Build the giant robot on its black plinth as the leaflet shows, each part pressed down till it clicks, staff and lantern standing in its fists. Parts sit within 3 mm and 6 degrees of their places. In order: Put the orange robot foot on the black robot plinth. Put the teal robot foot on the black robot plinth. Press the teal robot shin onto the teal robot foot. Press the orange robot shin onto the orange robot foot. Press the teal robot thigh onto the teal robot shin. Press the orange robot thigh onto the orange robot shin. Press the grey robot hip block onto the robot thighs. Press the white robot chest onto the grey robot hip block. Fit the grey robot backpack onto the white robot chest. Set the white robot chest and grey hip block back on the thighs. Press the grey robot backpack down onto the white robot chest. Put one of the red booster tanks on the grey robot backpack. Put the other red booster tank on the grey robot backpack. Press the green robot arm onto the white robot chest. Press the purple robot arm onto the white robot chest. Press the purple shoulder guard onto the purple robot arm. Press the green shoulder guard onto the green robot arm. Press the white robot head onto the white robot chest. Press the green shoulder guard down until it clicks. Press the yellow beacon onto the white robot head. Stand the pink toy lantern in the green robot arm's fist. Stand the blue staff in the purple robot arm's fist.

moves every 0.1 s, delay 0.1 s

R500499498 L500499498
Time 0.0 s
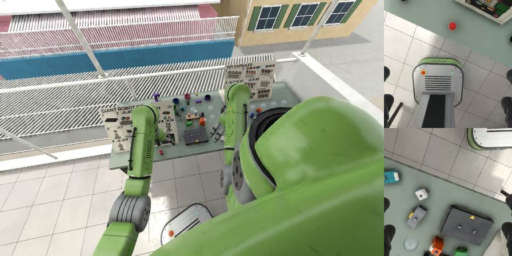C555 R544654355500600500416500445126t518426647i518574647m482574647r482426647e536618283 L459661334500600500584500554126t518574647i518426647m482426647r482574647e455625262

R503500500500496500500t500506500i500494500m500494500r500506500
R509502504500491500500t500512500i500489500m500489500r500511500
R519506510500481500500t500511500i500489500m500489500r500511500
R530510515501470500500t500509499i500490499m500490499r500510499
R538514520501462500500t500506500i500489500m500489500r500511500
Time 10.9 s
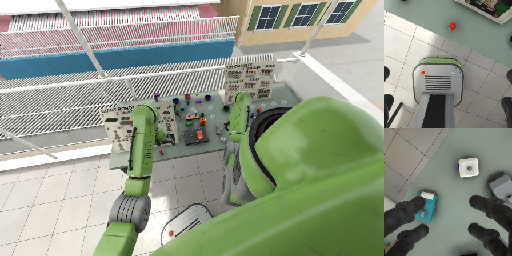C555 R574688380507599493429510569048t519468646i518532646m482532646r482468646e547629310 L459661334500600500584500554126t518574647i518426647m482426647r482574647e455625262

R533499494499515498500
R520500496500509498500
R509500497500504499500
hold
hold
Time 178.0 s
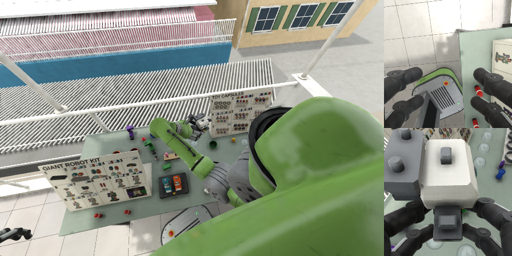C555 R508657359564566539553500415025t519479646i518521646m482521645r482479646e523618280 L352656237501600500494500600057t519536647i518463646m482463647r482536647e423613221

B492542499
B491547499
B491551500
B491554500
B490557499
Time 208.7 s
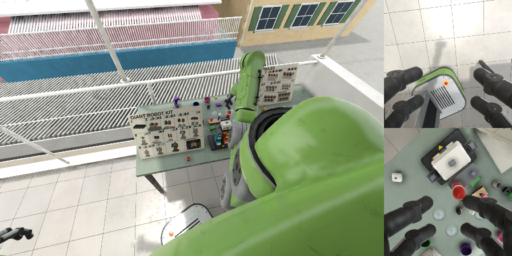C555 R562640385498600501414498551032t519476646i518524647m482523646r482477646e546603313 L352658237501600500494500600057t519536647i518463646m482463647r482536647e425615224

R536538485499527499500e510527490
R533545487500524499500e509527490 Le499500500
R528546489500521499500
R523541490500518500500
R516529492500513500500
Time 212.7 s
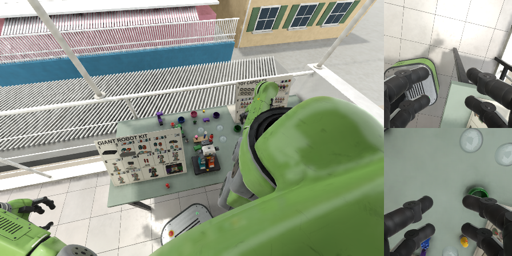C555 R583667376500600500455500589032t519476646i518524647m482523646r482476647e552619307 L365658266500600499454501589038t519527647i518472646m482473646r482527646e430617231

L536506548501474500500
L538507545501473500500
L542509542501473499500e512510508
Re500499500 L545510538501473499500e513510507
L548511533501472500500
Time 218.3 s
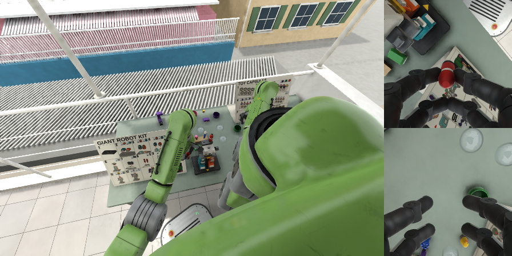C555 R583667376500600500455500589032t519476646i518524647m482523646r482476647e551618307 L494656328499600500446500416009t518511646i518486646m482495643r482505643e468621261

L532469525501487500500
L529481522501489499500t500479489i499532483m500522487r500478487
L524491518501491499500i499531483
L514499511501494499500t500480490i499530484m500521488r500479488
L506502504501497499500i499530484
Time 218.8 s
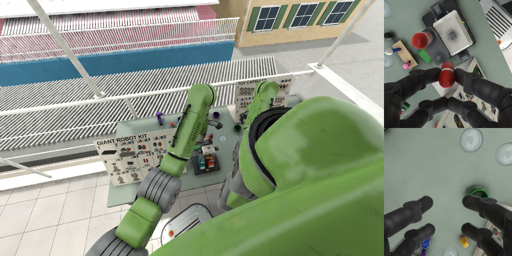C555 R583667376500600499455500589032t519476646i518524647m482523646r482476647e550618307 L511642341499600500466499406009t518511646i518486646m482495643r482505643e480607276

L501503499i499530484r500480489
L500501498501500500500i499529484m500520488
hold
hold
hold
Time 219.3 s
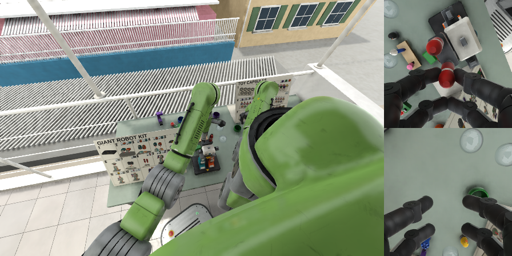C555 R583667376500600500455500589032t519476646i518524647m482523646r482476647e551618307 L512644342500600500468500405009t518511646i518486646m482495643r482505643e481608277

Lt500481490i499529485
L498499498
L497499497i499529485m500520489
Li499529484
Li499529484m500520488
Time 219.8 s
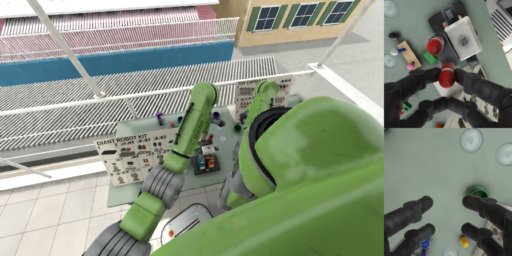C555 R583667376500600499455500589032t519476646i518524647m482523646r482476647e551618307 L511643342500600500468500405009t518511646i518486646m482495643r482505643e480608276

Li499529484
Li498529485
L500500498501500500500i498529484
L501502496503500499500i498529484
L501506495503500499500i498529484
L500509497i498529484
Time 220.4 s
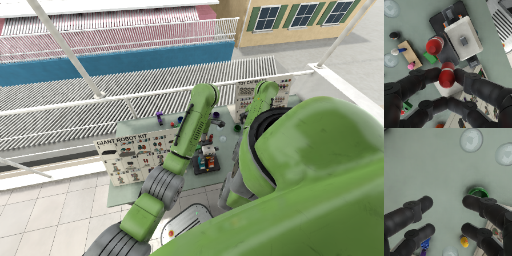C555 R583667376500600499455500589032t519476646i518524647m482523646r482476647e551618307 L512645342500600503468503405009t518511646i518486646m482495643r482505643e480611275

L499509498i498529484
L499506499i498529484
L500504499i498529484
L500504498t501480490i498529484
L499506497i498530484m500521488r500480488
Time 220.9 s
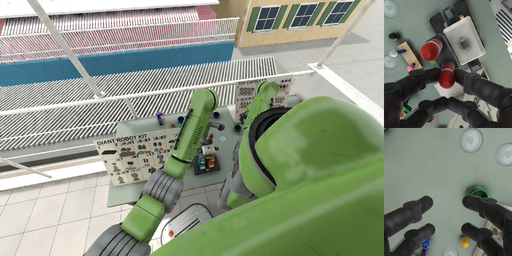C555 R583667376500600499455500589032t519476646i518524647m482523646r482476647e551618307 L512648342501600503468504405009t518511646i518487646m482495643r482505643e480613275

L500507497i498530484m500522487r500479488
L500508498i498530484
L500509498t500480490i498530484
Li498531484
Lt500479489i498531483r500478487
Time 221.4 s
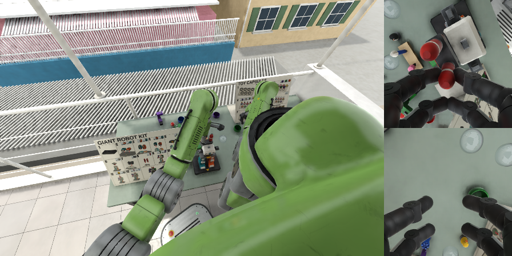C555 R583667376500600500455500589032t519476646i518524647m482523646r482476647e551618308 L512648343502600504468504405009t518511645i518487645m482495643r482505643e480614276

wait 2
Rt500494500i500505500m500506500r500494500 L500505497t500489495i500517493m500512494r500488494
Rt500493500i500507500m500507500r500493500 L500502497t500500501i500501500m500501500r500499500
Ri500506500 L500500497t500501500i500499500m500499500r500501500
Re500501500 L500499497t500501500i500499500m500499500r500501500e500495498
L500497498t500501499i500498500m500499499r500502499
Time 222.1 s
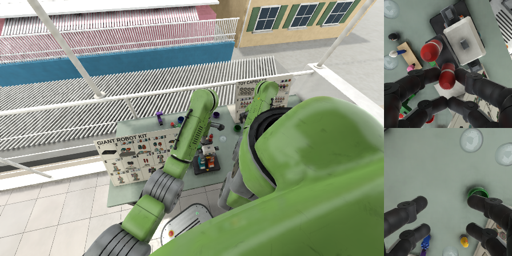C555 R583668376500600499455500589045t519469646i518531647m482530646r482469647e551619307 L512649342501600503468503405013t518514646i518485646m482493644r482507644e479613274

R498498498m500501500 L499496497t500502500i500498500m500498500r500502500
R492498499 L499493497t500509500i500492500m500488501r500511501
R484496501 L499488498t500509500m500486502r500513502
R470496504 L498480497m500488502r500512502
R458495506 L494474495i500497501m500493502r500507502
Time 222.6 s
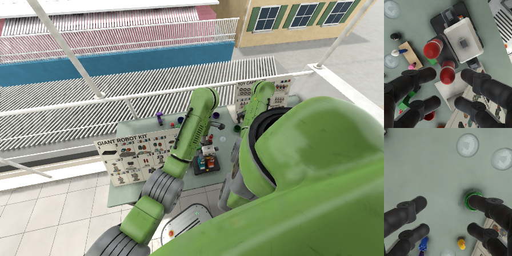C555 R576667377500600500455500589046t519469646i518531647m482531646r482469647e548620307 L512644341501600503468503405030t518523646i518477646m482481645r482519645e479610275

R448495508 L484477490t500501501r500504502
R443495509 L473485483m500498501
R441496509 L460496478m500498500
R441498508 L450505475r500501500
R441501509 L444511476
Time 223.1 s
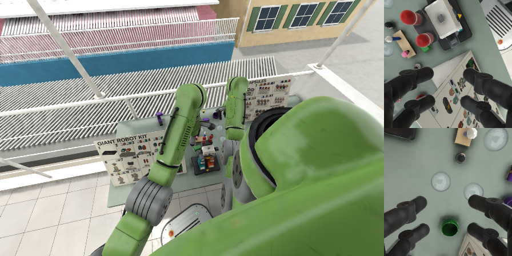C555 R546666383501600499455501589046t519469646i518531647m482531646r482469647e538621308 L495638333501600504468504405033t518524647i518476647m482476646r482523647e469607264

R441502509 L442513479498500501500
R442504510 L441514483
R443506510 L441513485
R443508510501499501500 L440513486
R443509509 L439514487
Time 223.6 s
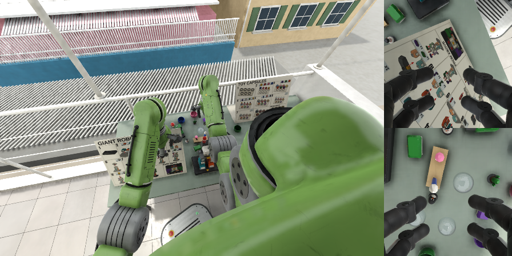C555 R514669389501600499454501589046t519469646i518531647m482531646r482469647e527622315 L464645324501600503468503405033t518524647i518476647m482476646r482524647e456612251

R442510509 L439514487
R443511509 L439513487
R448512508 L439513487499500501500
R455511507 L439514487
R467508505 L440514485499500502500
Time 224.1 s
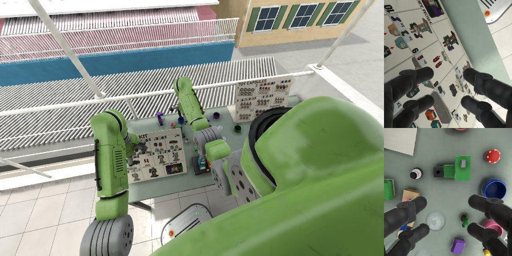C555 R488675394501600499454501589046t519469646i518531647m482531646r482469647e517621322 L435651319501600502468503405033t518524647i518476647m482476646r482524647e448616247

R480505503 L441513484
R492502501 L442512481
R498500499 L443512478
L444512474
L446513471499500501500
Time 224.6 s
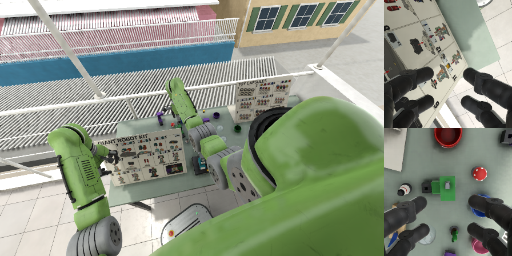C555 R480677395500600500454500589046t519469646i518531647m482531646r482469647e512619324 L400659308501600502468502405033t518524647i518476647m482476646r482524647e438620243

L449513466
L452513462
L458513456
L463512452
L469512448
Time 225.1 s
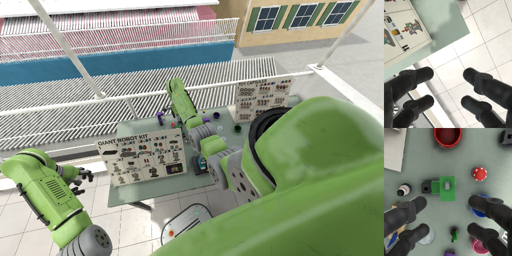C555 R480677395500600500454500589046t519469646i518531647m482531646r482469647e512619324 L376667287501600501468501405033t518524647i518476647m482476646r482524647e432622236

L474512445499499502500
L479513442
L484513441
L490513440
L493513440
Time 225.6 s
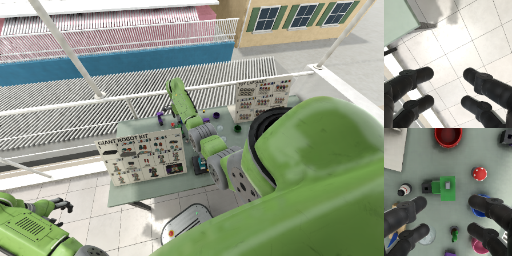C555 R480677395500600500454500589046t519469646i518531647m482531646r482469647e512619325 L364674256499600501468501405033t518524647i518476647m482476646r482524647e435626226

L496512444498500500500
L499510450
L500507463
L501505476
L501502489
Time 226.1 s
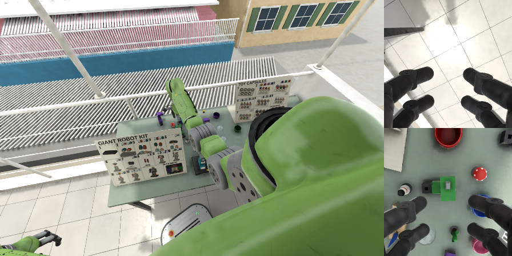C555 R480677395500600500454500589046t519469646i518531647m482531646r482469647e512619325 L363678234499600500468500405033t518524647i518476647m482476646r482524647e439628221

hold
L501500499
hold
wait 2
L501499500
L502499500
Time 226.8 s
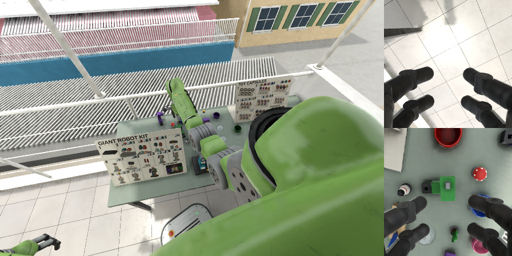C555 R480677395500600500454500589046t519469646i518531647m482531646r482469647e512619325 L363679233499600499468499405033t518524647i518476647m482476646r482524647e439628221

hold
hold
hold
R502508499
R502519499
R501532499
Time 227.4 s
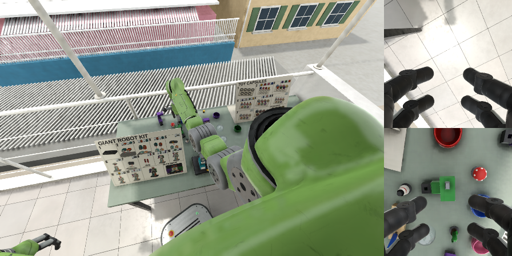C555 R481680395500600500454500589046t519469646i518531647m482531646r482469647e512620325 L363679233499600499468499405033t518524647i518476647m482476646r482524647e439628221

R500539500
R500535500
R501524499
R501511499
hold
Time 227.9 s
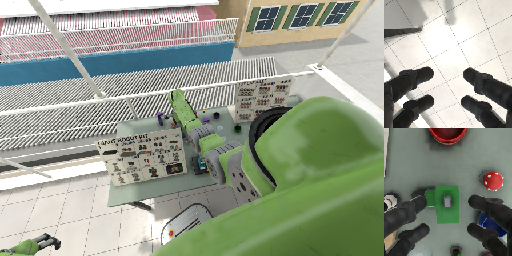C555 R481696395500600499454501589046t519469646i518531647m482531646r482469647e512623325 L363679233499600499468499405033t518524647i518476647m482476646r482524647e439628220

R501499499
hold
Rt500503500i500497500m500498500r500504500
Rt500508500i500491500m500492500r500509500
Rt500512500i500488500m500488500r500513500
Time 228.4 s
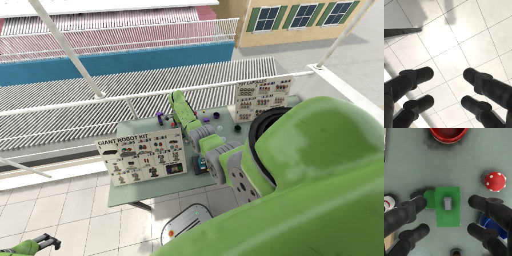C555 R481696395500600500454500589043t519471646i518530647m482530646r482471647e512623325 L363679233499600499468499405033t518524647i518476647m482476646r482524647e439628221

Rt500512500i500488500m500488500r500513500
Rt500512500i500487500m500488500r500512500
Rt499500500i500499500m500493500r500507499
Rt500499499m500495500r500505499
R501496499t500508497i500489496m500494498r500507497
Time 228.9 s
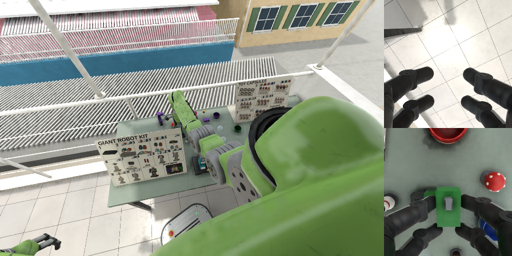C555 R481696395500600500454500589024t518481647i518520648m482514647r482487647e512623325 L363679233499600499468499405033t518524647i518476647m482476646r482524647e439628221

R501489499t500520493i500474490m500480491r500521490
R504478499t500529487i500462480m500469481r500532481
R509467498500501500500t500530484i500457475m500470480r500530480
R517458497500503500500
R525452496500504500500
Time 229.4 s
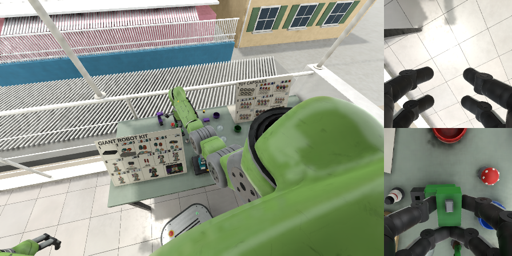C555 R483686395500600500455500589019t518484646i518519647m482506643r482497643e515623323 L364679233499600499468499405033t518524647i518476647m482476646r482524647e439628221

R534453495499505499500t500528485
R541456495499506499500
R548460494499507500500
R552464493499508500500
R554466493499509499500
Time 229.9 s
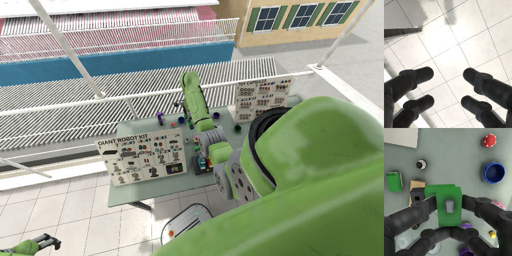C555 R504662392499600501465499594019t518484646i518519647m482506643r482497643e524619319 L363679233499600499468499405033t518524647i518476647m482476646r482524647e439628221

R553467493498509499500
R550469493498508499500
R544473494499506499500
R533480495499505499500
R521487496
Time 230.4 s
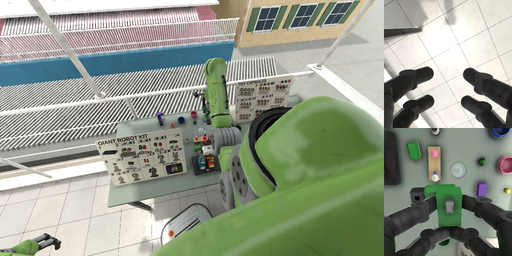C555 R529646389499600501478499598019t518484646i518519647m482506643r482497643e533610316 L363679233499600499468499405033t518524647i518476647m482476646r482524647e439628221

R510494498
R504497499500501499500
hold
hold
hold
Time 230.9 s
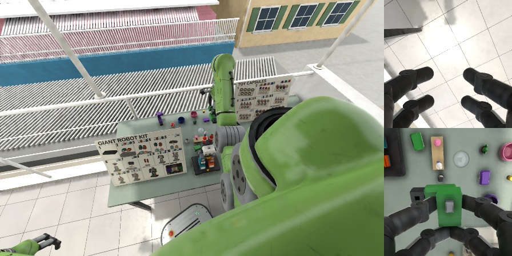C555 R533644388500600500481500598019t518484646i518519647m482506643r482497643e534609316 L363679233499600499468499405033t518524647i518476647m482476646r482524647e439628221

B493502500
B480505500
B467508500
B456510500
B447513500
